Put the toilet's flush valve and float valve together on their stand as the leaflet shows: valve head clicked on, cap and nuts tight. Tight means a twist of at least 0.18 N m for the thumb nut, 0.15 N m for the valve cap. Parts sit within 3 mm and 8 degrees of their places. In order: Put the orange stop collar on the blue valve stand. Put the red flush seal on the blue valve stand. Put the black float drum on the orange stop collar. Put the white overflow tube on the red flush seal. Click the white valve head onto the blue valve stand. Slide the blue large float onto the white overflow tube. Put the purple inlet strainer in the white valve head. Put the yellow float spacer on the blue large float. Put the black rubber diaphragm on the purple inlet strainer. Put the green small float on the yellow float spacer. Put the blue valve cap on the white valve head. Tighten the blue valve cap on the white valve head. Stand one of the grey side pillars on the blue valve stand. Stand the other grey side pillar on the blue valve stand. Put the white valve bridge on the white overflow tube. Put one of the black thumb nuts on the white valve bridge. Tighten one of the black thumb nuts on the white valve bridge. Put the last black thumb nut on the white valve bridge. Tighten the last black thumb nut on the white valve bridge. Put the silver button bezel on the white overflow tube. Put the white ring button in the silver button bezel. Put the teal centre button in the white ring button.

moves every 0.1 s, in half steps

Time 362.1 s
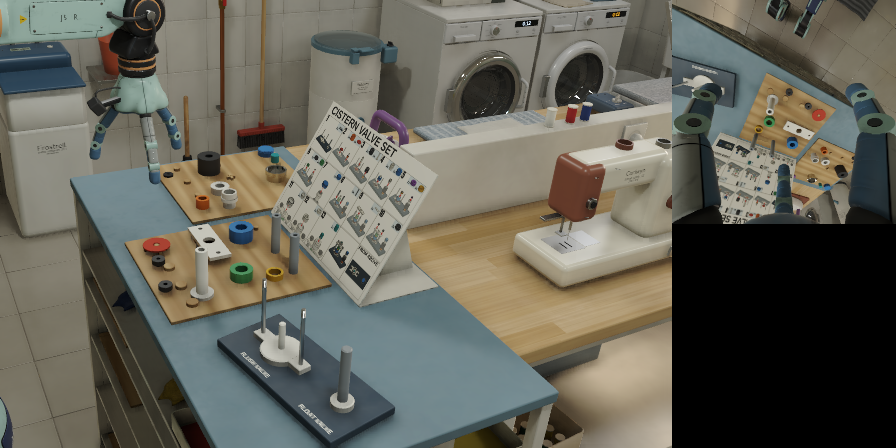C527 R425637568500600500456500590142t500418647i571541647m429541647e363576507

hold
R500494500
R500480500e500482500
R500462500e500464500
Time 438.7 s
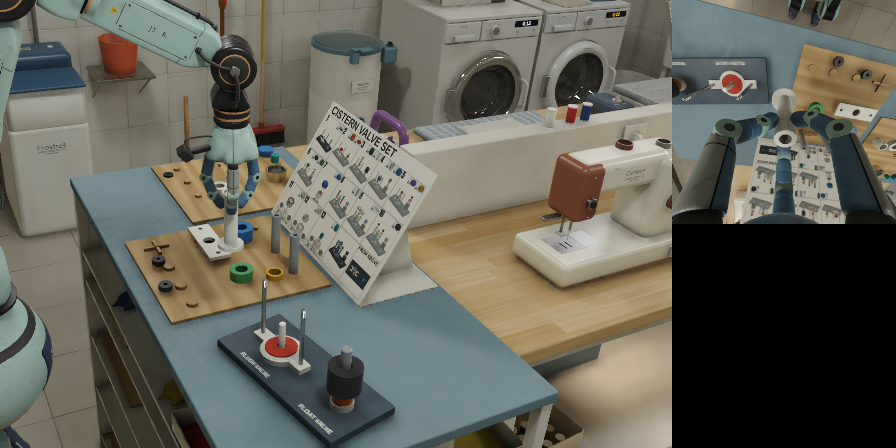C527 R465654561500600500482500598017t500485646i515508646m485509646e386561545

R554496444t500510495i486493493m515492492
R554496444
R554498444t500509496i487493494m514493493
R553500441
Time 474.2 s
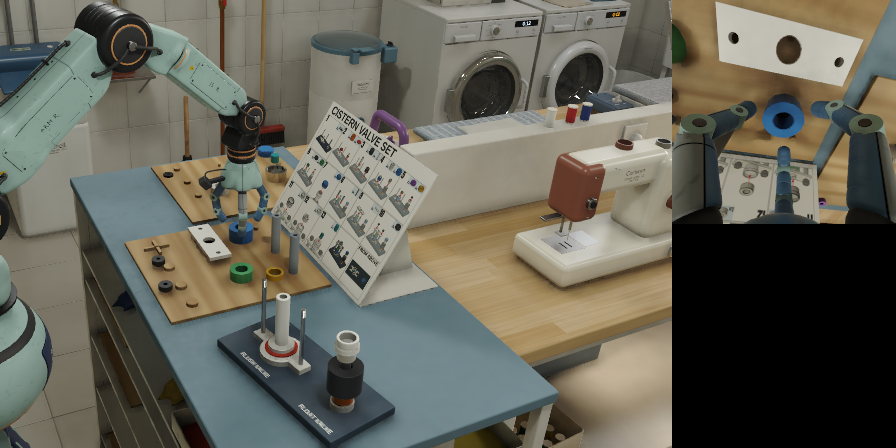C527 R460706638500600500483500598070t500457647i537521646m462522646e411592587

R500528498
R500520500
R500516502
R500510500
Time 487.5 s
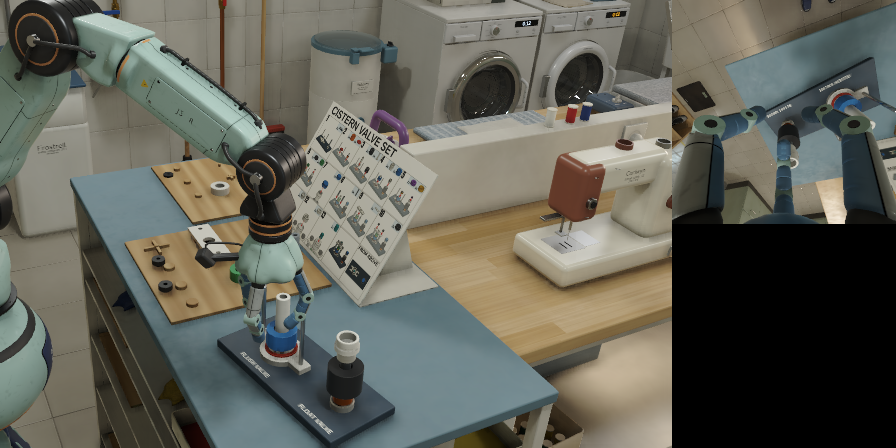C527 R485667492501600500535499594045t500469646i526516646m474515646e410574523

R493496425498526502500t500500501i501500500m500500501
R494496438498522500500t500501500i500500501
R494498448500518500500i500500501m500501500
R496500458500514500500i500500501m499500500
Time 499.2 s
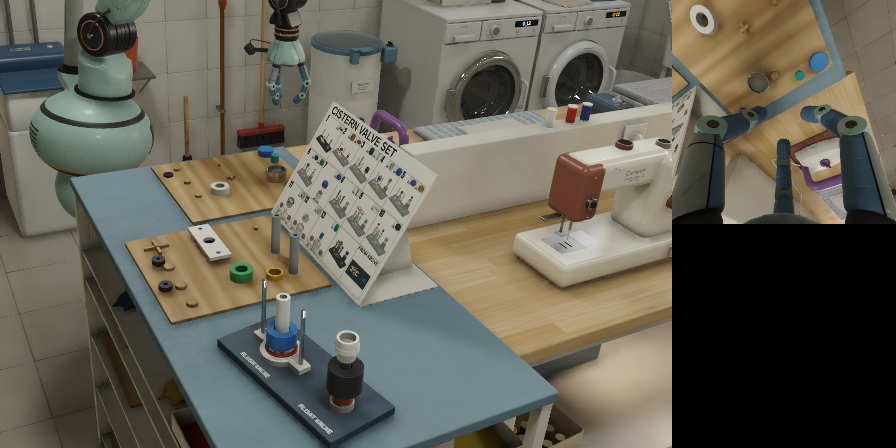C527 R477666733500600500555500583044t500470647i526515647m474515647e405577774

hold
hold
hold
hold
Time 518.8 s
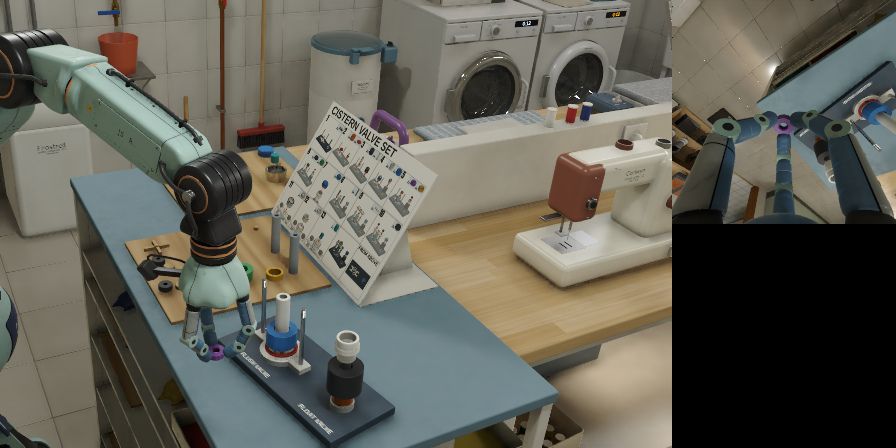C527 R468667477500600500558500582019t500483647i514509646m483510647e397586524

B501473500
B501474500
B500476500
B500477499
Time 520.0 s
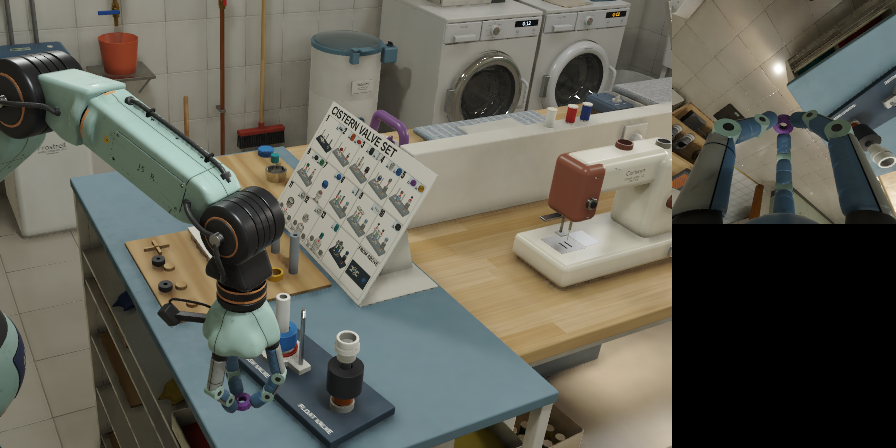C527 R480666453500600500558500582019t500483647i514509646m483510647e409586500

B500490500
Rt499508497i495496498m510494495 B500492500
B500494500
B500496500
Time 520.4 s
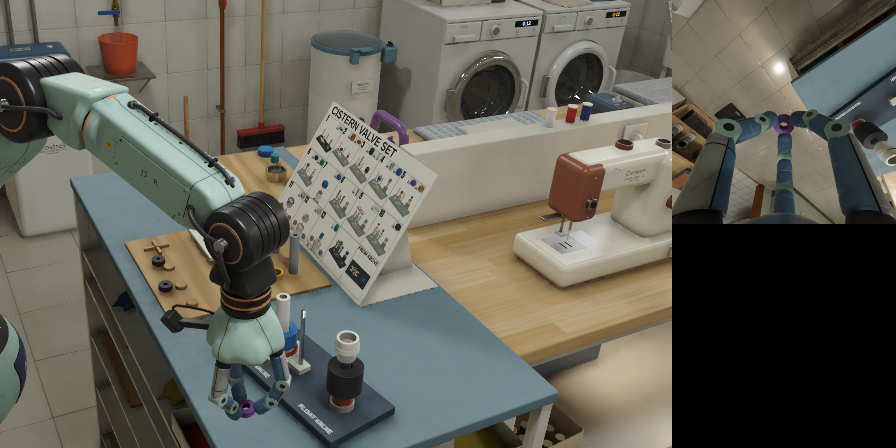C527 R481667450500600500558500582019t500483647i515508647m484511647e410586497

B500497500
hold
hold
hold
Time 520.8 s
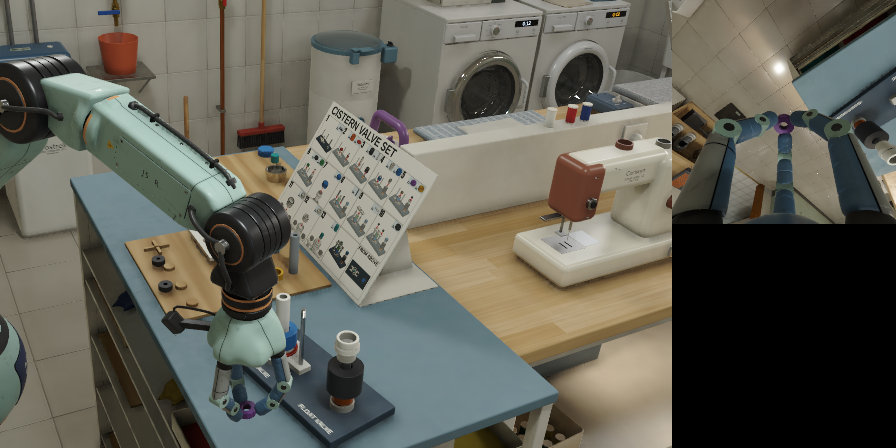C527 R481667450500600500558500582019t500483647i515508647m484511647e411586496

hold
hold
hold
R504500503t499508496m508492495
R507500507
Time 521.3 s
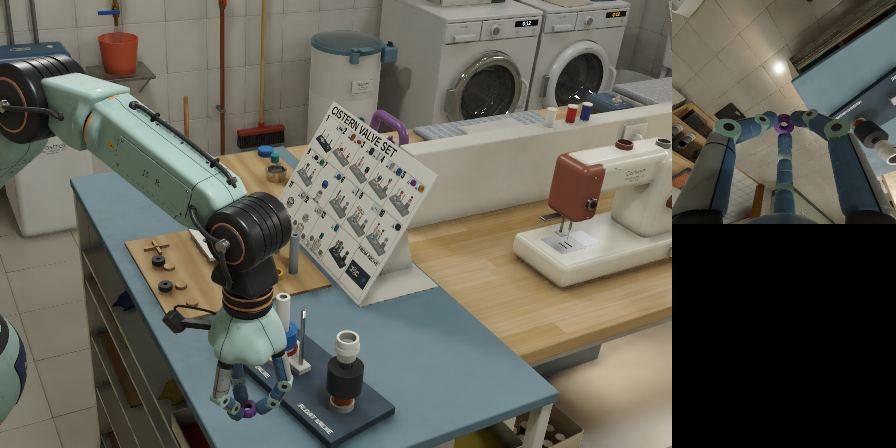C527 R482666450500600500558500582019t500483647i515508647m484511647e411586496

R509500514
R513500519
R515500525
R518502534
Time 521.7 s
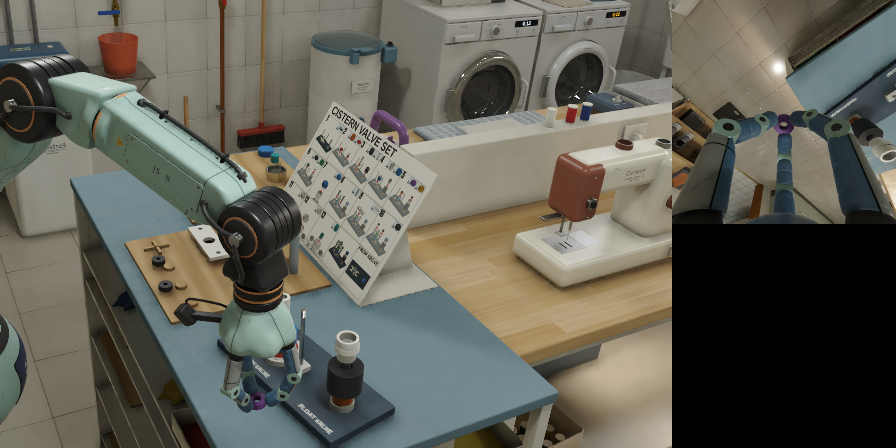C527 R485667455500600500558500582019t500483647i515508647m484510646e412587498

R522500541t499508497i493497497m508492496
R528498544500498500500
R533498549
R536498552
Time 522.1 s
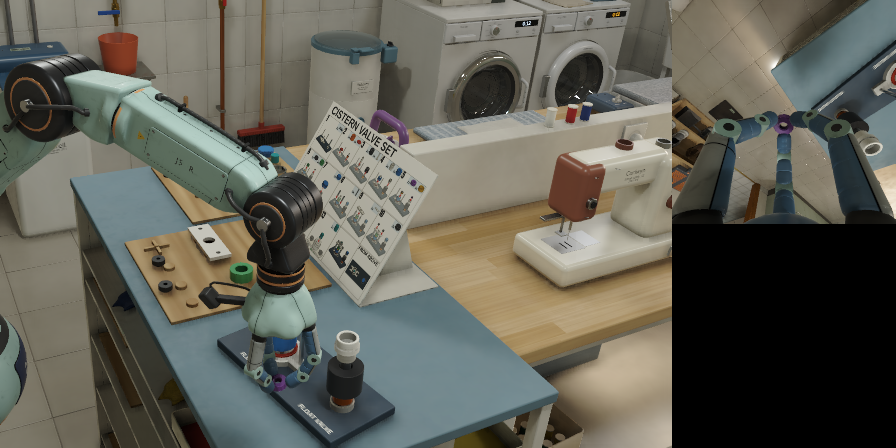C527 R490666464500600500557500582019t500483647i514508647m483510647e415588502

R535498552
R531500551
R528502555
R528500555
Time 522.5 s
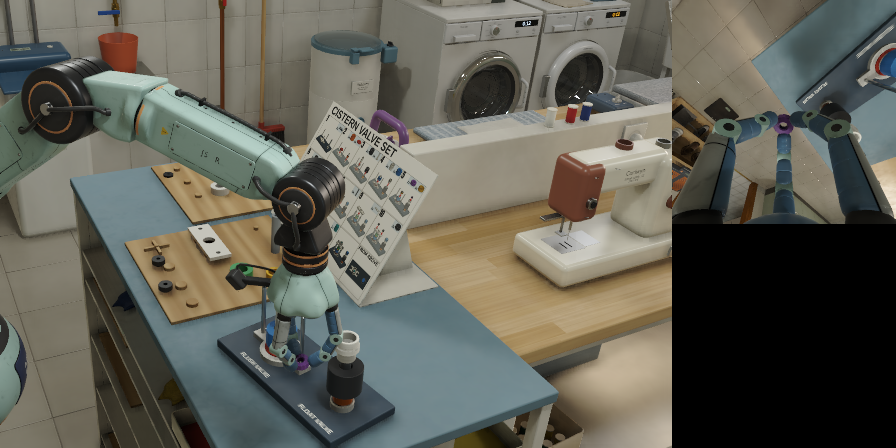C527 R498666477500600500557500582019t500483647i514509647m483510647e418590506

R530500555500498498500
R532502553
R530502553
R526502552
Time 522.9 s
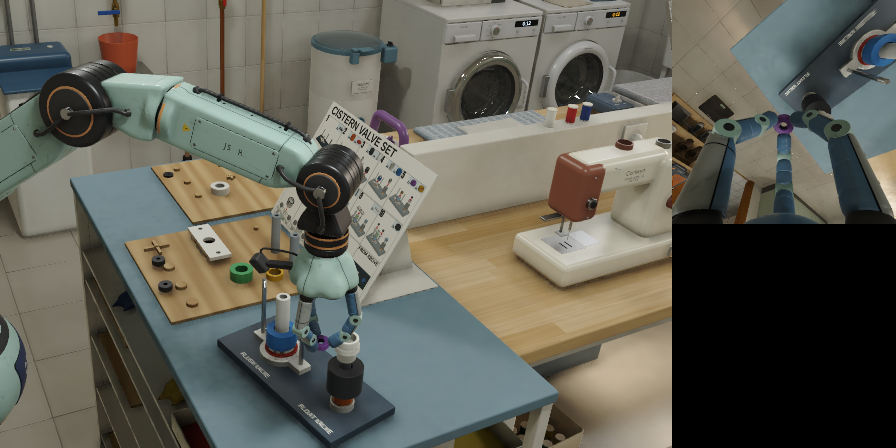C527 R505666488500600500556500583019t500483647i514509647m483510647e422592511

R528500553
R527500550
R524502542500498500500
R524504535
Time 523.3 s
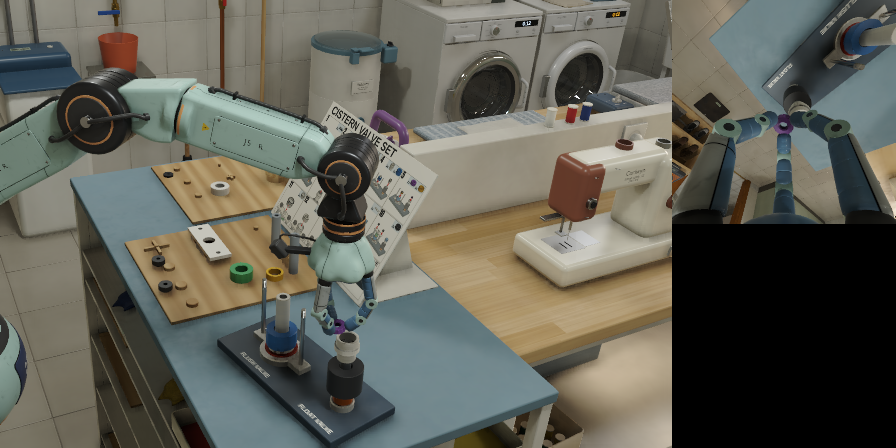C527 R511667498500600499556500583019t500483647i514509647m483510647e426597515

R521504529
R517504526
R513506519
R508510512
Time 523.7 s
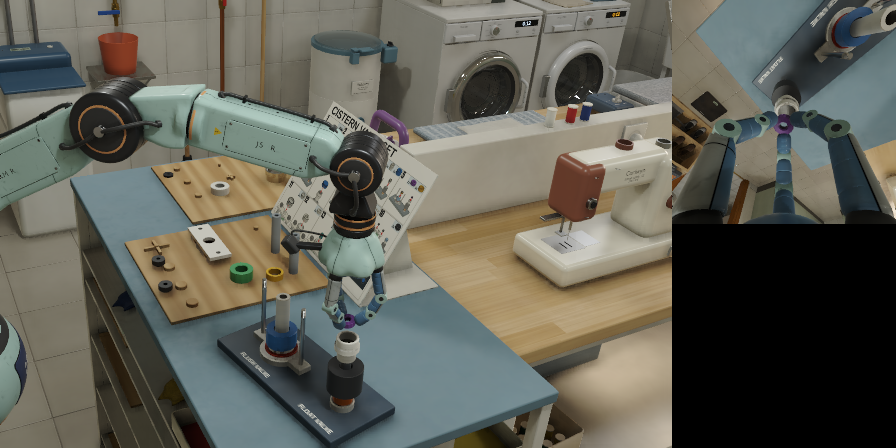C527 R514668503500600499556500583019t500483647i514509647m483510647e429600517

R505508505
R502506500
R500504500
Rt499508496m509494496
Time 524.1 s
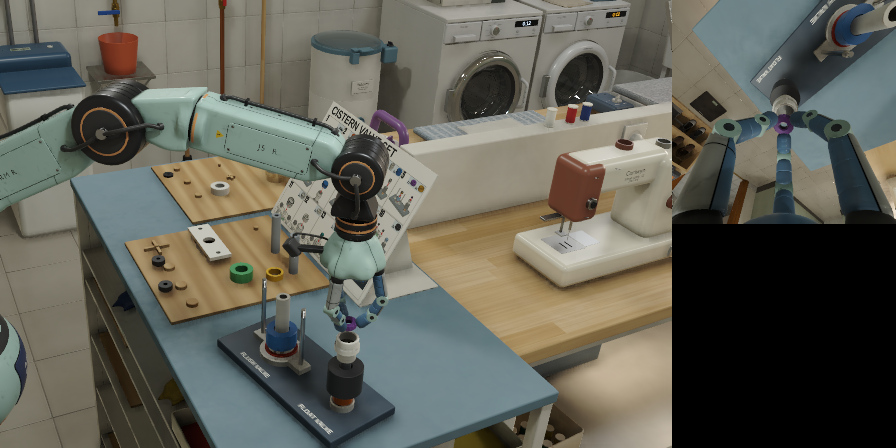C527 R515669503500600500556500583019t500483647i514509647m483510647e429601518

hold
hold
R500502500
R500504500
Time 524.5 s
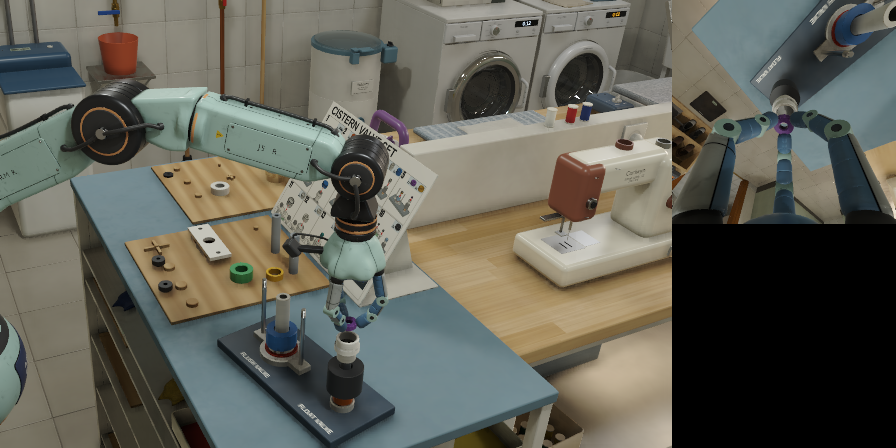C527 R515669503500600500556500583019t500483646i514509647m483510647e429601518

R502508500
R502510500
R502510500
R500512500
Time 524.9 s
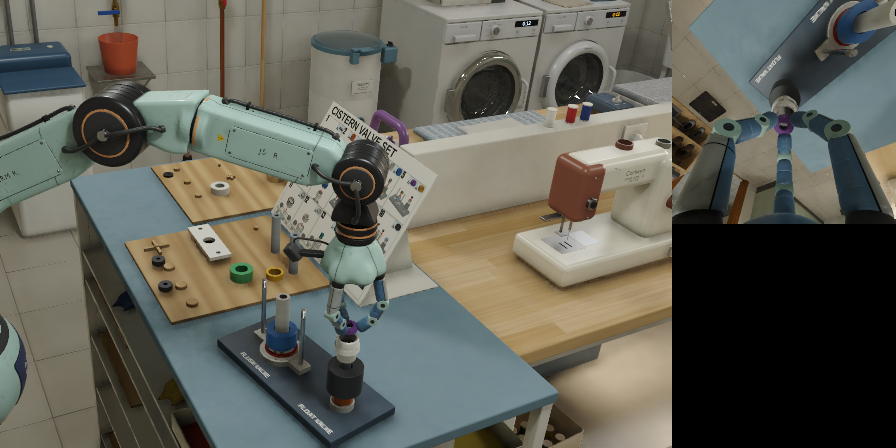C527 R515671503500600500556500583019t500483646i514509647m483510647e430602518

R500512500
R500512500
R500510500
R500508500
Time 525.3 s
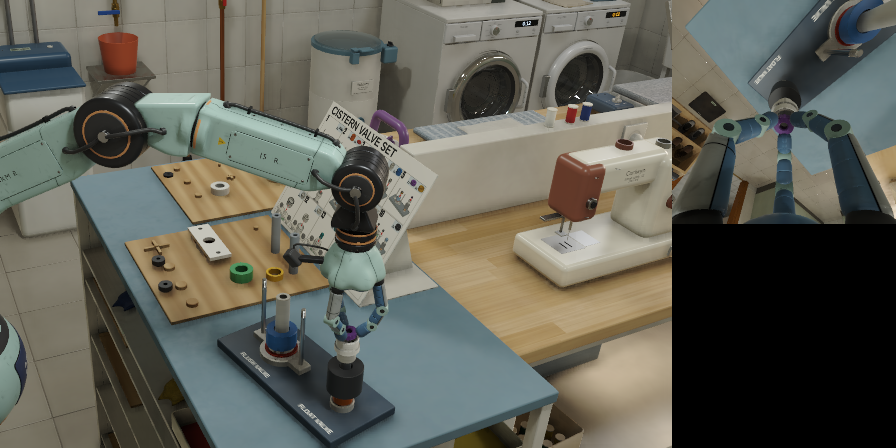C527 R515674503500600500556500583019t500483646i514509647m483510647e430602518

hold
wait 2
R500500500
R500502502
hold
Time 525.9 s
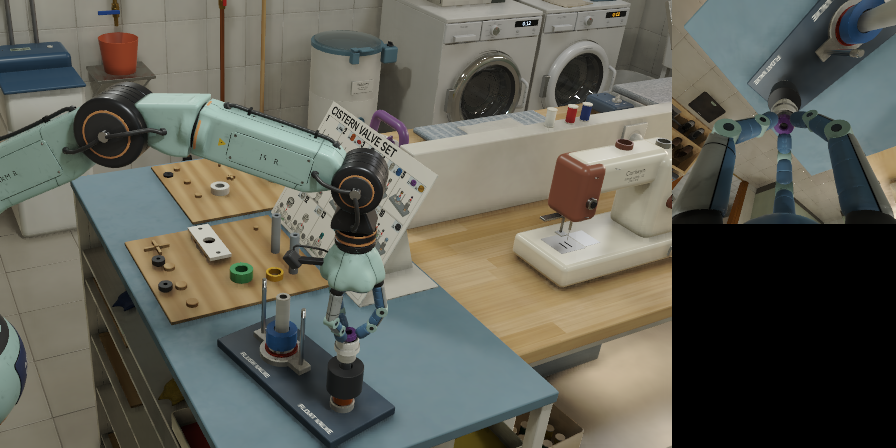C527 R515674504500600500556500583019t500483646i514509647m483510647e430602518

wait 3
R500502500t499507497
R500504502
hold
R500502502
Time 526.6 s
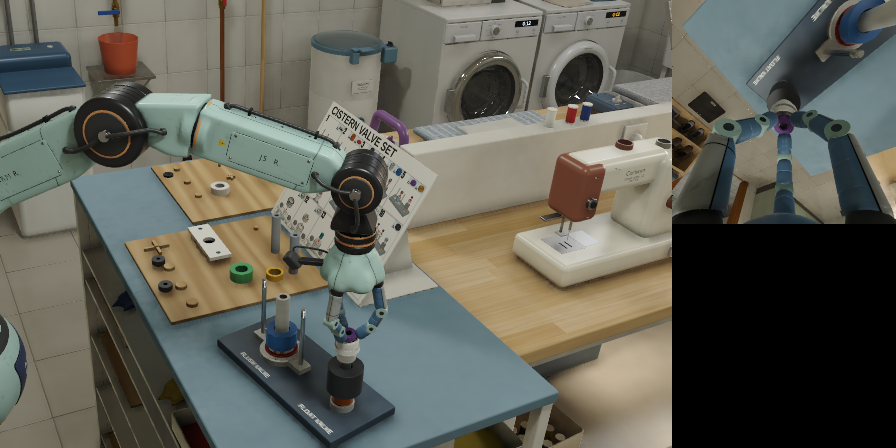C527 R515675504500600500556500583019t500483647i514509647m483510647e430602518

hold
hold
Rt500503498i497498498m505497498
Rt500501500i500500501m501500500
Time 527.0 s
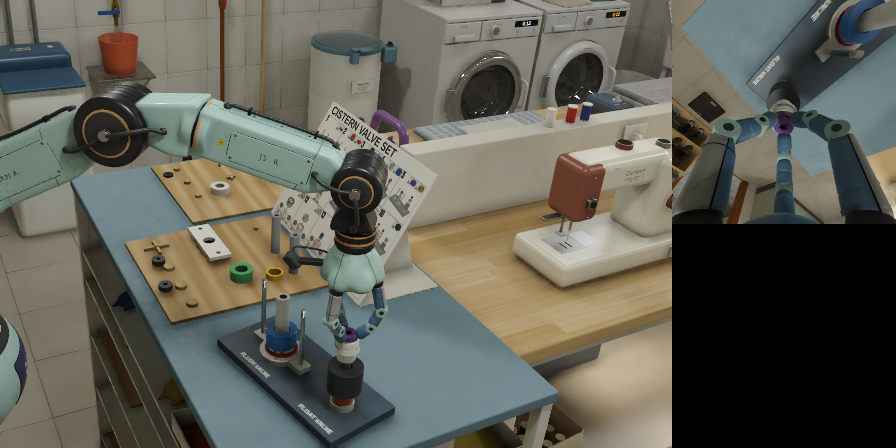C527 R515675504501600500556500583019t500483647i514509647m483510647e430602518

Rt500498500i502501500m498501500
R500502500t500496500i503502500m496502500
hold
hold
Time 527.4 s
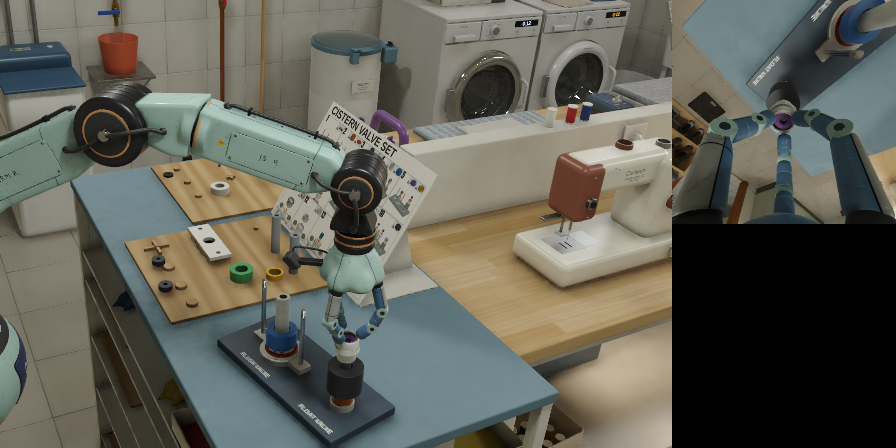C527 R515675504500600500556500583024t500480647i517510647m482511647e430602518

Ri502501500m500499500
Rm501499500
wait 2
R500492500t500499500
R500482502t500498500i502501500m499501500
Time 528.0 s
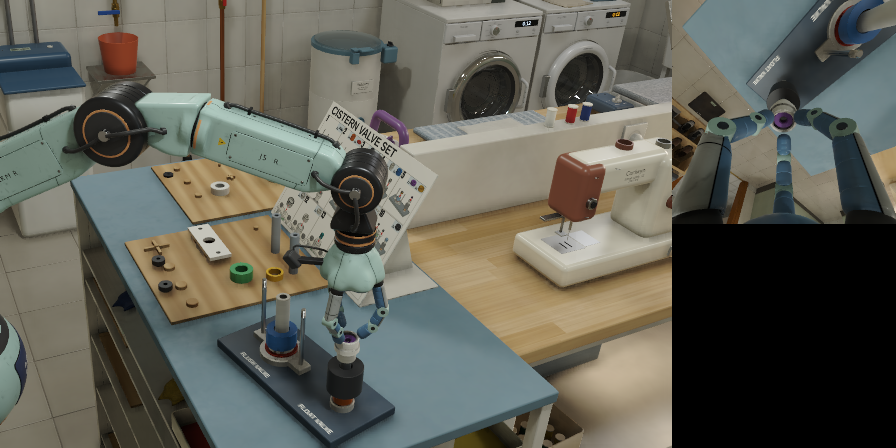C527 R515674504500600500556500583028t500478647i519511647m481511647e430602518

R496470509500502500500t500498500
R490466520500506500500t500497500i502501500m498501500
R481478543500506500500t500498500i502501500
R475498564500506500500t500498500i502501500m498501500
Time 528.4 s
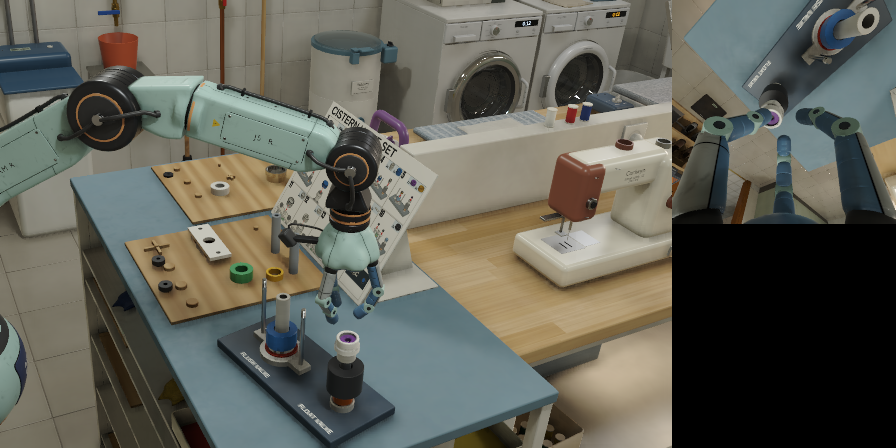C527 R513669509501600500558500581033t500475647i521512647m479512647e427597521

R471512582500508500500
R467516593500508502500t500498500i502501500m498501500
R467512595500508502500
R469510596502508500500t500498500i502501500m498501500
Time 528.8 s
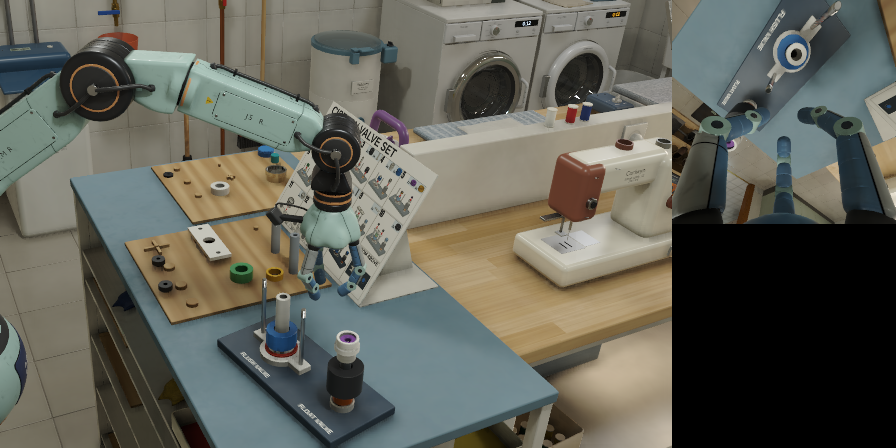C527 R506672529500600499563501578037t500473647i523513647m477513647e422590530

R468510589502508500500
R466512587500508500500t500498500i502501500m498501500
R468516589500508500500t500499500
R470518590502508500500t500498500m498501500
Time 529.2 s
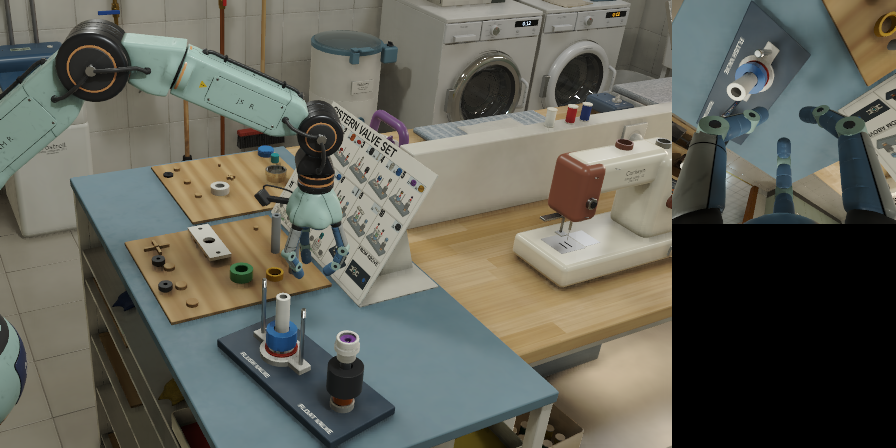C527 R499675551500600499568500573041t500471647i525514647m475514647e417586538

R466520591502508500500t500499500
R464518591502508500500t500498500i502501500
R466514589500508500500
R468514589500508500500t500498500m498501500
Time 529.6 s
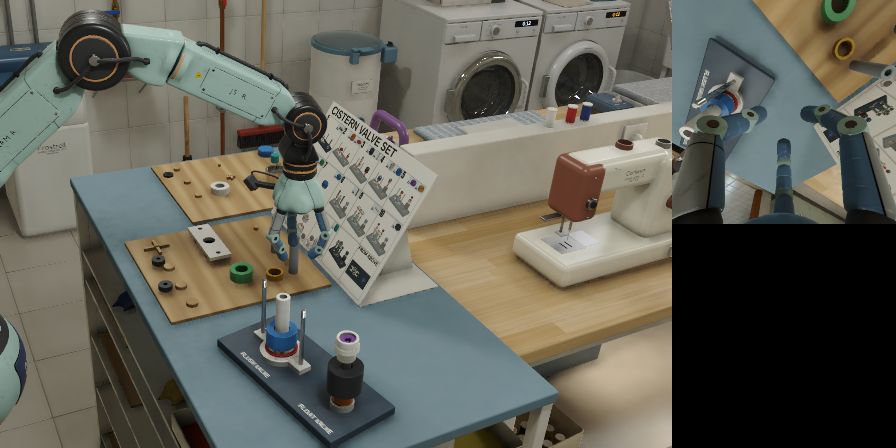C527 R493678569501600499572500569044t500469647i526515647m474515647e414585547

R468512589502508500500
R466510591502510500500t500498500i502501500
R466516589500508500500t500499500
R469526586500508500500m499501500
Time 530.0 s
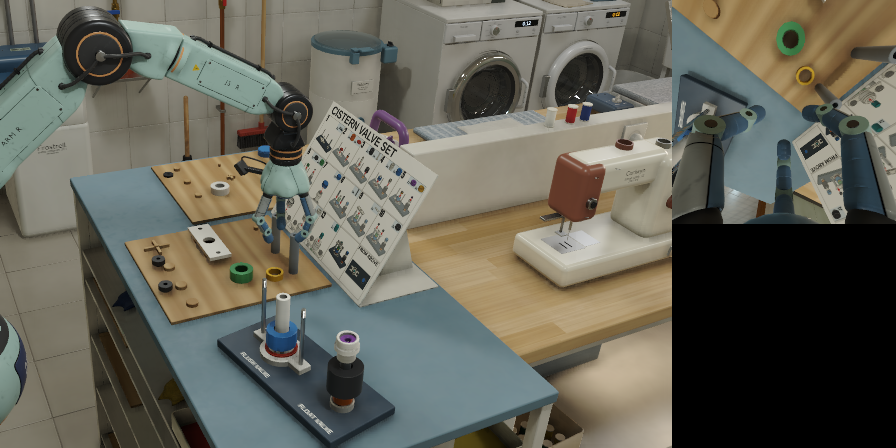C527 R485682591501600499577500564048t500467647i528516647m472516647e412586556

R477540565
R485554546502504500500
R493556525
R495552513
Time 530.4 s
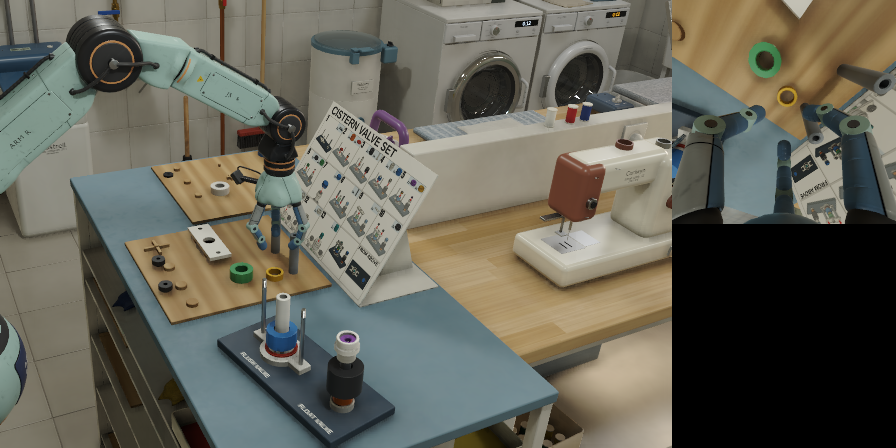C527 R482692599500600499579500562049t500467647i528516647m472517647e414591562

R496542507
R495534505
R497520504
R498512502
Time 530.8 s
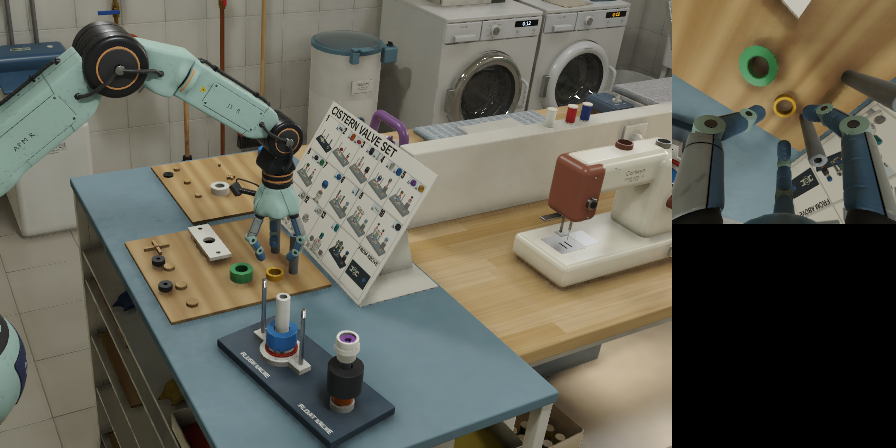C527 R481699601500600500579500562049t500467647i528516647m472517647e415594563

hold
hold
hold
R500504500
R500510500
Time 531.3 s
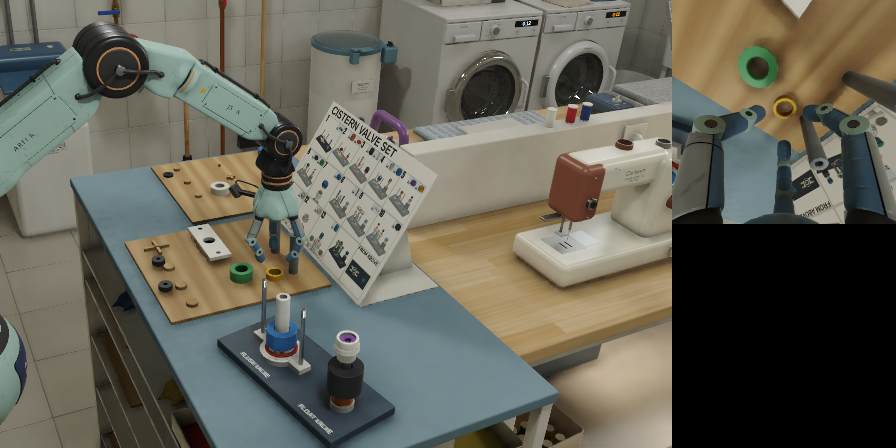C527 R481700601500600500579500562049t500467647i528516647m472517647e416594564

R500516500
R502522500t500501500i499500500m501499500
R502526500
R500530500
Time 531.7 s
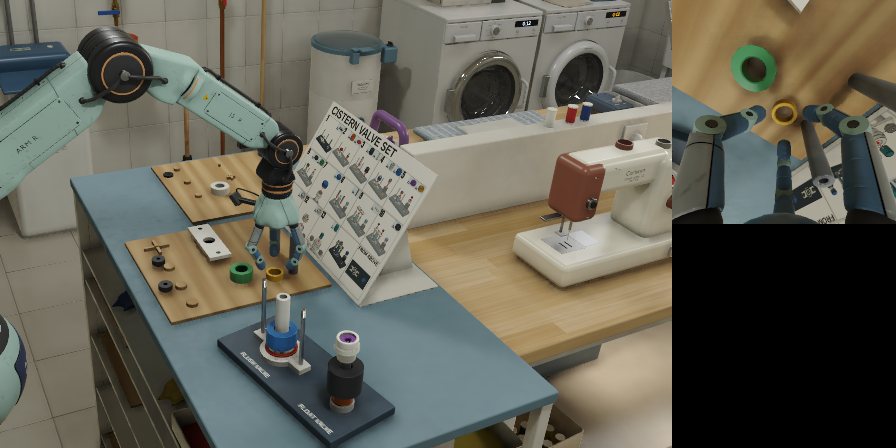C527 R481705601500600500579500562048t500468647i528516647m472516647e417596564

R500530500
R502526502
R502520500
R500516500
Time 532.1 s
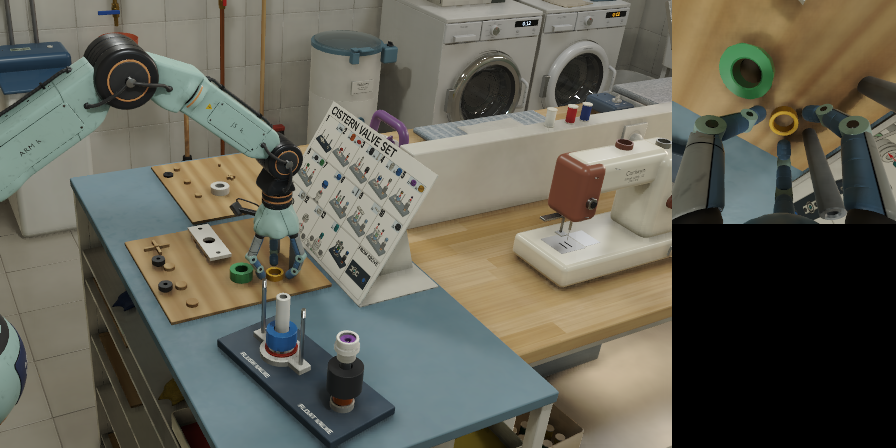C527 R482711601500600500579500562047t500468647i528516647m472516647e419599565

R500510500
R500504500
hold
Rt500506500i495497500m505497500
R500500500
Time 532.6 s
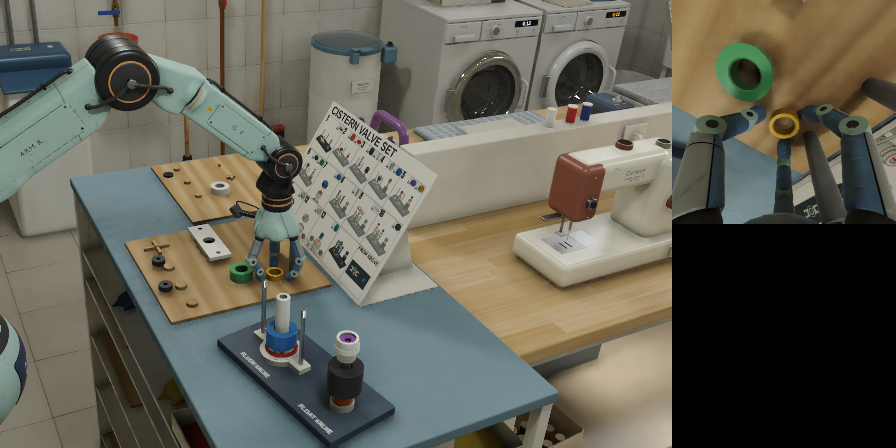C527 R482712601500600500579500562045t500470647i527516647m473515647e419600566

Rt500506500i495497500m505497500
Rt500506500i495497500m505497500
Rt500505500i495497500m505497500
Rt500503500i495497500m505497500
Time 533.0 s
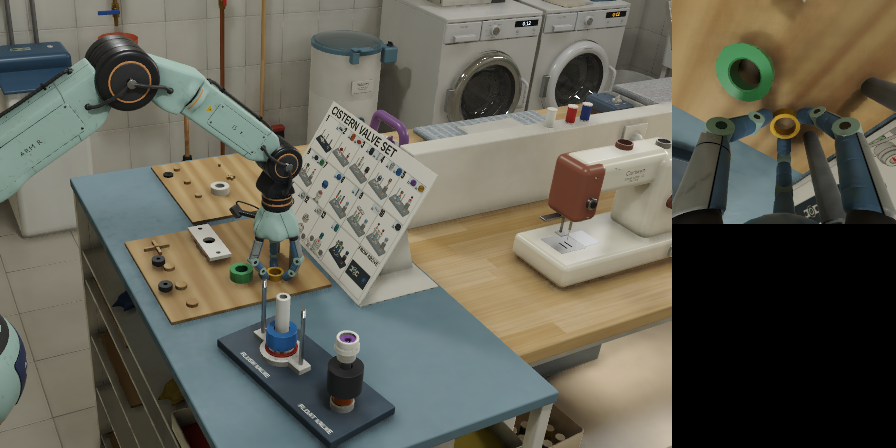C527 R481712601500600500579500562032t500477647i521513648m479512648e419600566

Rt500504498i495497497m505497497
Rt500508497i490494495m510494495
Rt500512495i485491492m515492492
Rt500512495
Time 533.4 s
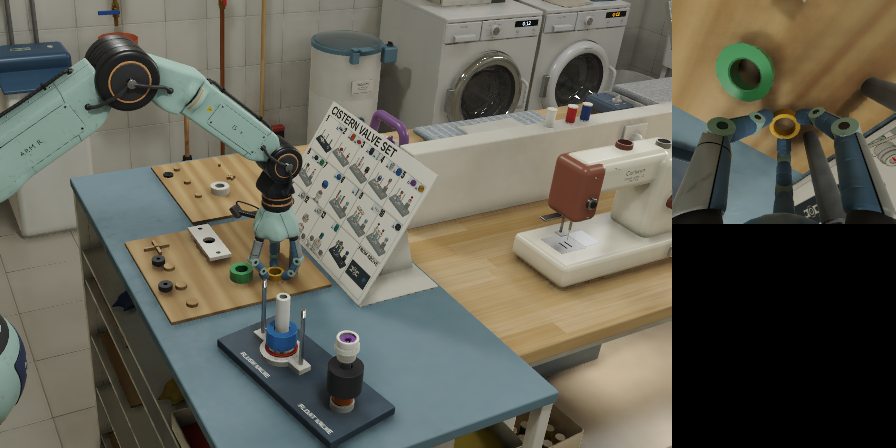C527 R481712601500600500579500562030t500477647i520512647m480512647e419600566

Rm514492493
hold
hold
R500492500
R500480500
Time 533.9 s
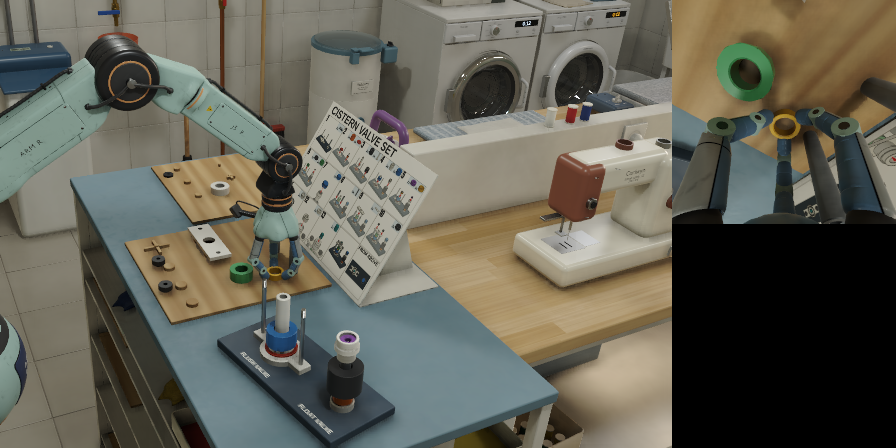C527 R481712601500600500579500562030t500478647i520512647m480512646e419600565

R500466502
R498454502
R498438500
R500428498
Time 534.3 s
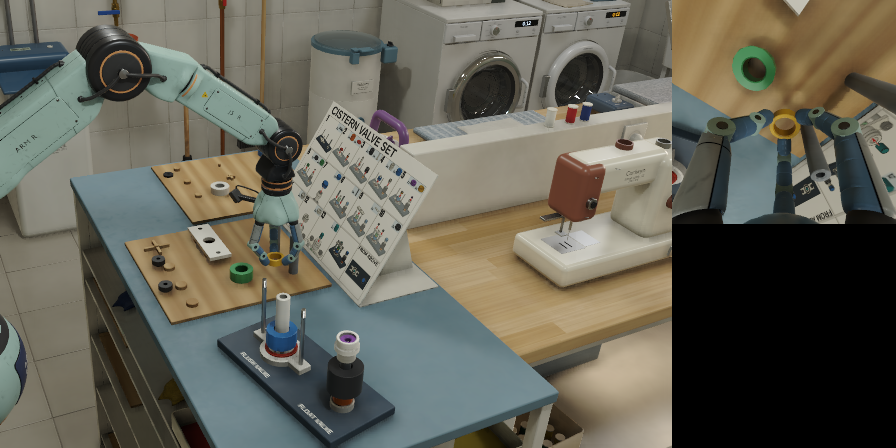C527 R481701601501600500579500562030t500478647i520512647m480512646e416595564

R501416494
R501414486500500502500
R505416462500498502500i486492493m513491493
R509430436
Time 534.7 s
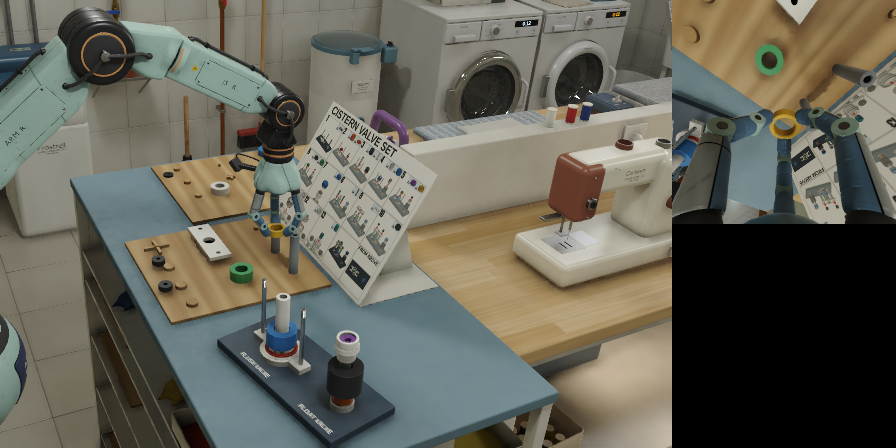C527 R482683597500600500578500562030t500478647i520512647m480512646e411587559

R510436420
R509442412500498500500
R510456408
R512472409
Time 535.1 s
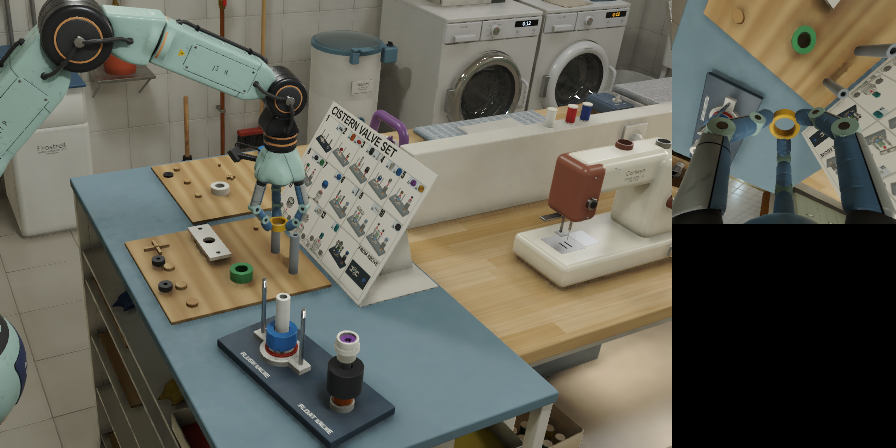C527 R483671578500600501578499563029t500478647i520512646m480511646e407579549

R516486407498498502500
R517496404
R516498401
R511498402
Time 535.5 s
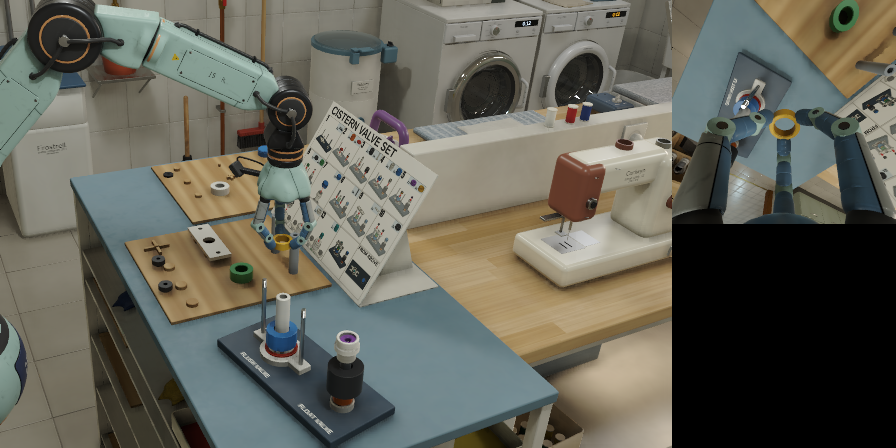C527 R487669557500600500577500564029t500478647i520512646m480511646e406577541

R508500410
R508502420498498500500
R507508434
R506514448
